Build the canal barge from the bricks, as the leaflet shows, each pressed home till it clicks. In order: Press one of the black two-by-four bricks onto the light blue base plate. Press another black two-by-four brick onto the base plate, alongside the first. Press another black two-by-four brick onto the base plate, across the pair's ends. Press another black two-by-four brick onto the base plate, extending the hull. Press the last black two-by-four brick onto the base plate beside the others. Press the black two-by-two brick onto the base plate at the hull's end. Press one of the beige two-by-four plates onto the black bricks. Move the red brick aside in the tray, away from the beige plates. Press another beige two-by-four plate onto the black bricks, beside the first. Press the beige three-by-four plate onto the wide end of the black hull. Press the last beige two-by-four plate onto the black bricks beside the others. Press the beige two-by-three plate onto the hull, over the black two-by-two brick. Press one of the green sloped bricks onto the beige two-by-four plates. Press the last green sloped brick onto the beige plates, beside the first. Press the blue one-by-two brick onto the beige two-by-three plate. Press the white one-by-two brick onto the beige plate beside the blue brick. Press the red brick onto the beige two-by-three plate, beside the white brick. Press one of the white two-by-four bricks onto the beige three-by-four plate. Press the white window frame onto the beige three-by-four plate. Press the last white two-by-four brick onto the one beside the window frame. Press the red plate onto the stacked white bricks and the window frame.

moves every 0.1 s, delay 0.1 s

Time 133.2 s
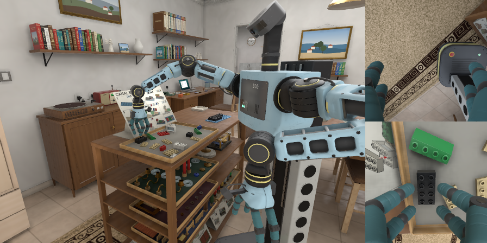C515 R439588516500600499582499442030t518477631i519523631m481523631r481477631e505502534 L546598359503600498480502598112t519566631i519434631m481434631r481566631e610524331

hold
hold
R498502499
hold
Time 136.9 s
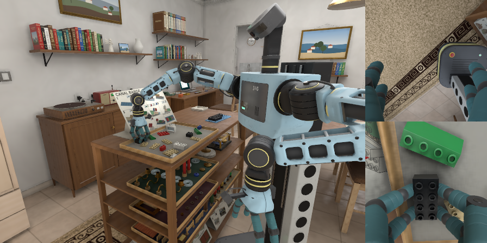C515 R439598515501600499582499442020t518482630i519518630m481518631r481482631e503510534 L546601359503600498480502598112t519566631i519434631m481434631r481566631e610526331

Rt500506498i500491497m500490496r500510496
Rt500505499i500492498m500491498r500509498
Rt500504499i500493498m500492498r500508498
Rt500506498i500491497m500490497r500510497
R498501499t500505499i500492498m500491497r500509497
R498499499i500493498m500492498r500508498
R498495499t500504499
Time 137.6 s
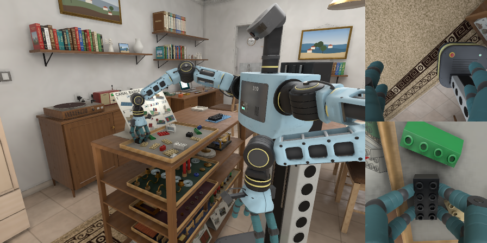C515 R439598516501600499582499442021t518482630i519519630m481518631r481482631e503510534 L546601359503600498480502598112t519566631i519434631m481434631r481566631e610526331

R499491499m500493498r500507498
R499487499t500503499i500495499m500494498r500506498
R499486499i500496499m500495498r500505498
R498487499t500502500r500504499
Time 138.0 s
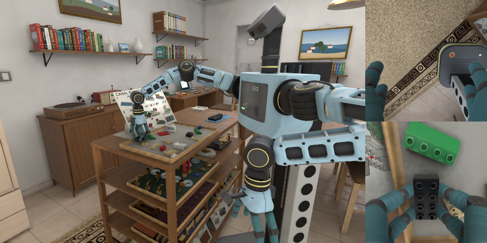C515 R439594516501600499582499442021t518482630i519519631m481519631r481482631e504508534 L546601359503600498480502598112t519566631i519434631m481434631r481566631e610526331

R499489499i500496499m500496499
hold
Ri500497499
Rt500502499r500503499
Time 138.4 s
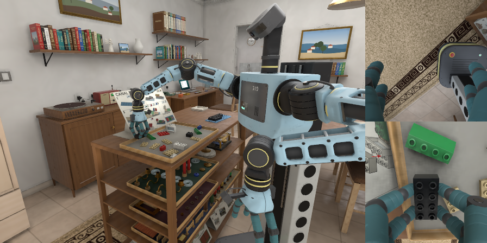C515 R439591516501600499582499442022t518481631i519519631m481519631r481481631e504506535 L546601359503600498480502598112t519566631i519434631m481434631r481566631e610526331

Rt500501499i500498499m500497499
R498501499i500499500m500498500r500502500
Ri500498499m500497499r500503499
Rt500504499i500494498m500494498r500506498
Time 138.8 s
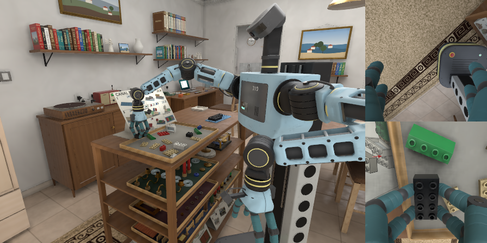C515 R439591516501600499582499442022t518481630i519520631m481519631r481481631e505506535 L546601359503600498480502598112t519566631i519434631m481434631r481566631e610526331

Ri500493498m500492498r500507498e505503514
Rt500505499r500507498e506509519
Rt500504499e506513523
Re506513522
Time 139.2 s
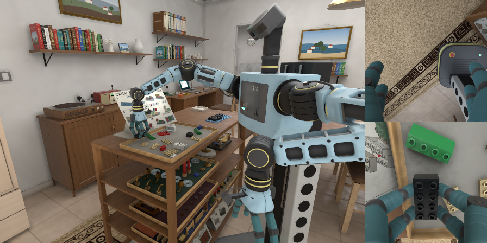C515 R439591515501600499582499442021t518482630i519519630m481518631r481481631e505507536 L546601359503600498480502598112t519566631i519434631m481434631r481566631e610526331

R498499500t500503499i500495499m500494498r500506498
R498496500m500495498r500505498
R499492500i500496499
R501489501t500502500r500504499
